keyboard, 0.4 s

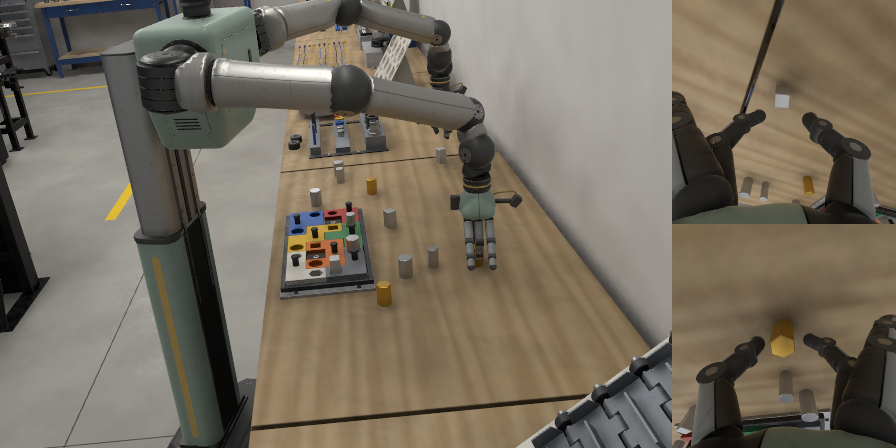R 253 727 1360, 0 100 0, -8 0 -100, 45, tips 0 -32 145, 23 100 132, 0 30 147, -23 103 129. L 271 667 2041, 0 100 0, 39 0 -92, 42, tips 0 31 145, 23 -103 129, 0 -29 146, -23 -103 129. Base. Camera 772, -4 42 90, 100 9 0

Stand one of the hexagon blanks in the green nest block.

R> x9 thumb 0 5 0 index 0 -1 1 middle 0 -5 1
